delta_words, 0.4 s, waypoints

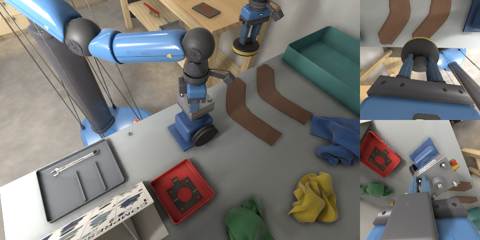R 42 513 407, 0 100 0, -6 0 100, 12. L 264 482 717, 0 100 0, -93 0 -37, 36. Base. Camera 1589, 0 82 57, 100 0 0

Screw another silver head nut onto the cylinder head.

R near 1 open 11 L right 0 close 36 B500500500
